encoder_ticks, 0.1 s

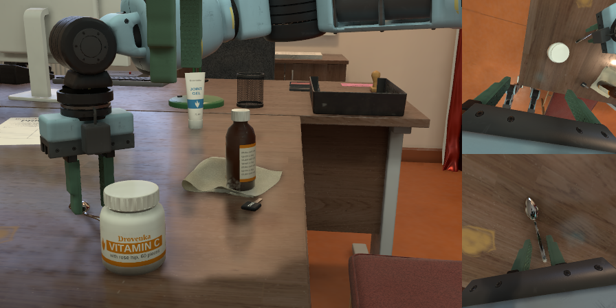R joints 120 31 -97 68 90 -80 89, 640 -238 30, 1 0 -100, -78 -63 -1, 30. L joints 138 0 -85 79 -77 98 -100, 482 -73 236, 0 0 -100, 0 -100 0, 110. Torso joints 306. Camera 378 409 283, 11 -96 -26, -99 -11 1
3415,2401,941,2826,3077,1135,3057,30,3618,2046,1085,2943,1174,3162,915,110,306

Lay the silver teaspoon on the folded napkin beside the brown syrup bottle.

3399,2398,941,2818,3069,1148,3053,30,3618,2046,1085,2943,1174,3162,915,110,306
